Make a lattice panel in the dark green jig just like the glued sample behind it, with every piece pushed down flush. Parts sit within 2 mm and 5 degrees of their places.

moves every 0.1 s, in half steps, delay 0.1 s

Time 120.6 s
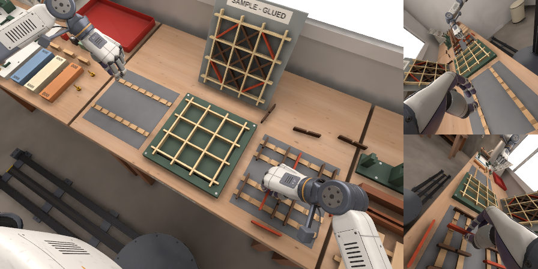C563 R536673291494600504424492564000t515539624i516555625m506544566r490540559l479539554e564620195 L420652381500600500414500550016t515469624i524438625m506438625r490460566l479461559e345608338

R412476545500550500500e504486526
R402492549500556500500
R402498549500556500500
R406500547502554502500e493530572
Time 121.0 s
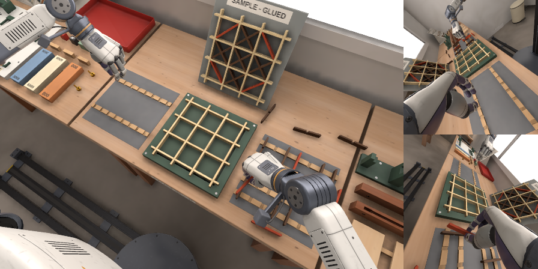C563 R520668300496600505449493586000t515539624i516555625m506544566r490540559l479539554e565618203 L420652381500600500413500550016t515469624i524438625m506438625r490460566l479461559e345608338

R410504545502552502500e488544581
R423508540502546502500
R437510535502538500500
R454516525502524500500
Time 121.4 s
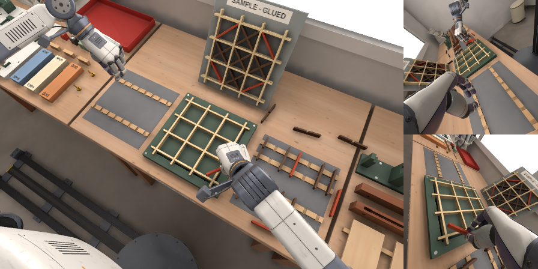C563 R504669309497600507479492597000t515539624i516555625m506544566r490540559l479539554e562626219 L420652381500600500414500550016t515469624i524438625m506438625r490460566l479461559e345608338

R471520516502512500500
R485520507500504500500
R496514502
hold
